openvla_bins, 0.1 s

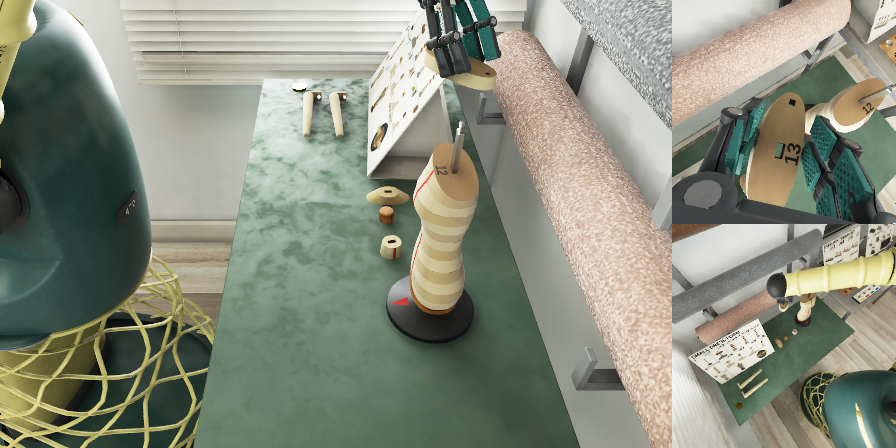R 186 -236 788, 34 90 26, -77 43 -48, 51. Base. Camera 698, 1 -75 -66

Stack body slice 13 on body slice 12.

125 127 113 127 139 138 90 128 128 128
